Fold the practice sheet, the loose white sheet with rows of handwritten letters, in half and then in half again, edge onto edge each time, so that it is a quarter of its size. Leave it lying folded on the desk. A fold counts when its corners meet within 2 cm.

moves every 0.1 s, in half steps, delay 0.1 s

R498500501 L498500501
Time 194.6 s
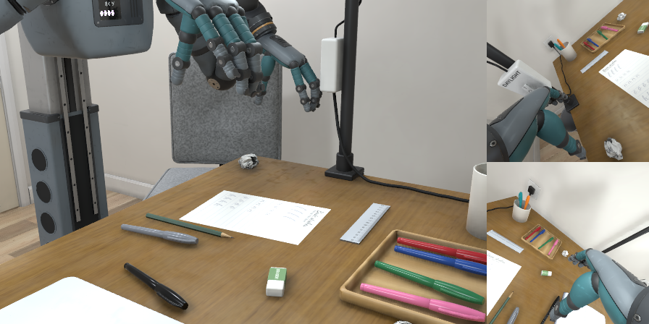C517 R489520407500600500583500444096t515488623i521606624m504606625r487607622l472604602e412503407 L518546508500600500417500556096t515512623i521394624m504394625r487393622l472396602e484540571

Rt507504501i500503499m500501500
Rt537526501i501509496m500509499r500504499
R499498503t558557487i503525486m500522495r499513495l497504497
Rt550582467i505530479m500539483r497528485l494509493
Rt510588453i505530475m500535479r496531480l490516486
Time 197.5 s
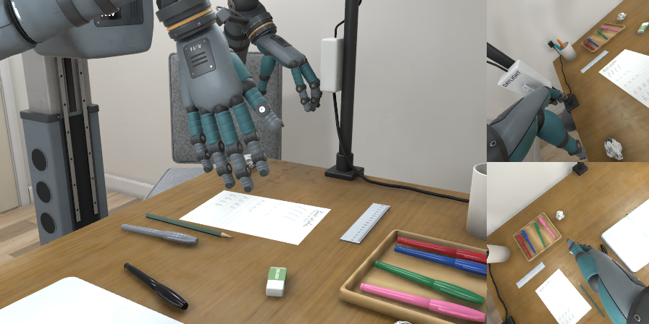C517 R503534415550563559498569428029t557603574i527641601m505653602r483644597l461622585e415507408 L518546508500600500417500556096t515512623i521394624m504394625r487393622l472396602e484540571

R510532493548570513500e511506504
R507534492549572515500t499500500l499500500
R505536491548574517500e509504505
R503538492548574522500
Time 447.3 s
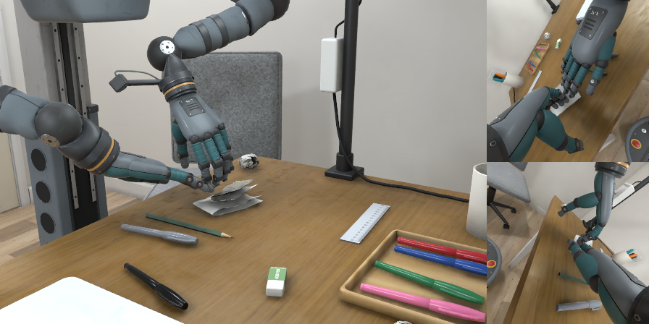C517 R461582443519598497577487563030t555604574i527644597m504654602r482645598l460623585e374515432 L476571474505598517444488582081t515501624i521406625m504405625r488405621l472404607e511497524

R502522499 L498510501
R502520499 L496510502
R500518500 L496510502
R500510500
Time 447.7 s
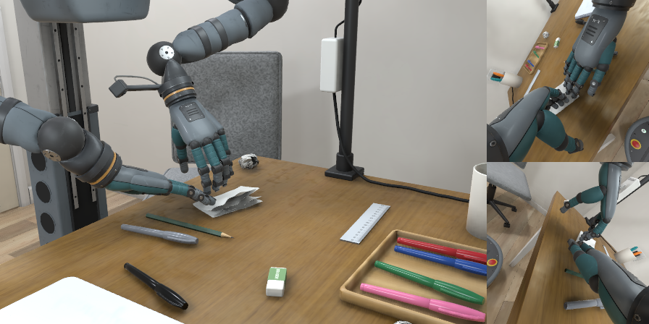C517 R462588443519598497577487563030t555604574i527644597m504654602r482645598l460623585e376517433 L476573474505598517444488582081t515501624i521406625m504405625r488405621l472404607e511498523

L499502503
hold
hold
R499504503
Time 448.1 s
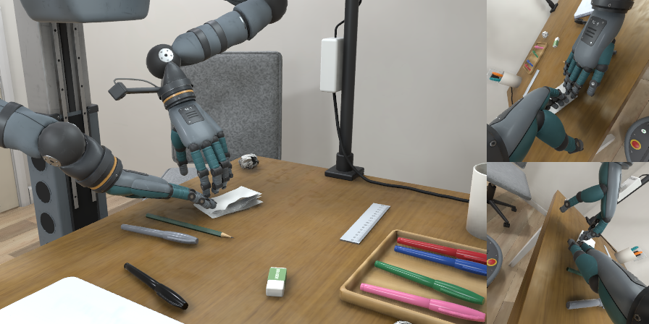C517 R462589443519598498577486563030t555604574i527644596m504654601r482645598l460623585e376517434 L476574474505598517444488582081t515501624i521406625m504405625r488405621l472404607e510498523

R499508503
R499508503
R499508503
R498510501498500501500
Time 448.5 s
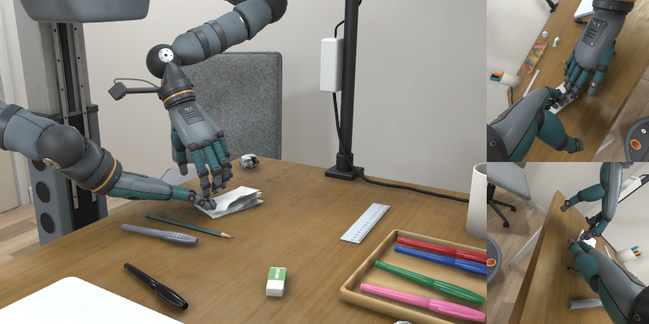C517 R462590443520598498577486562031t555604574i526645595m504655600r482645598l460623585e377518434 L476574474505598517444488582081t515501624i521406625m504405625r488405621l472404607e510498523

R498510501
hold
R496510502
R496512502
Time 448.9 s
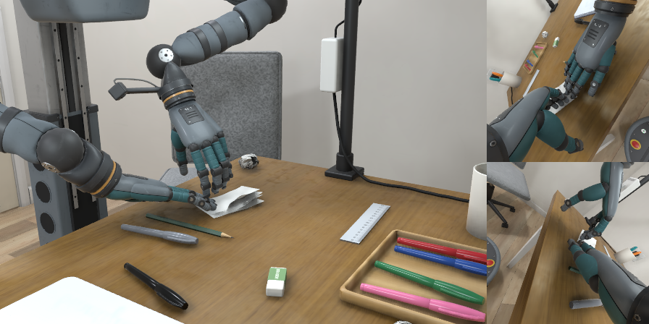C517 R462590443521598499577484562032t555604574i526646594m504656599r482645598l460623585e377518435 L476574474505598517444488582081t515501624i521406625m504405625r488405621l472404607e510498523

hold
R498510501
R498512501
R496512502
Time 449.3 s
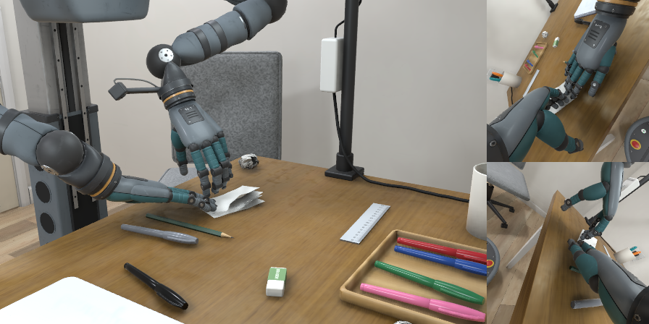C517 R462591443522598499576483562033t555604574i526647592m504657597r482645598l460623585e377519435 L476574474505598517444488582081t515501624i521406625m504405625r488405621l472404607e510498523

hold
R496512502
hold
hold
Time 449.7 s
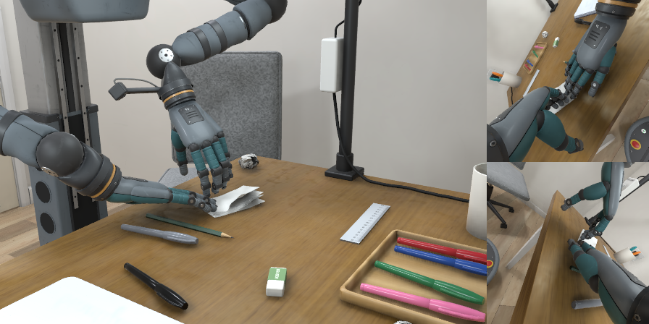C517 R462591443522597499576483562033t555604574i526647592m504657597r482645597l460623585e377519435 L476574474505598517444488582081t515501624i521406625m504405625r488405621l472404607e510498523

L501506502
L503512501
R496514500 L502516504
L500514504
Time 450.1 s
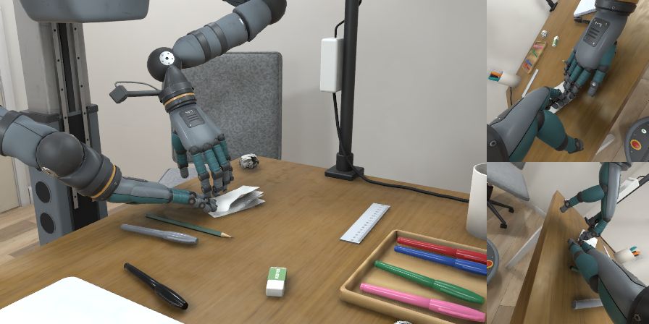C517 R462591443522597499576483562033t555604574i526647592m504657597r482645597l460623585e377519435 L476576474505598517444488582081t515501624i521406625m504405625r488405621l472404607e510499523

L500508504e497512508
L500508504
R496514502 Lm501500501
hold
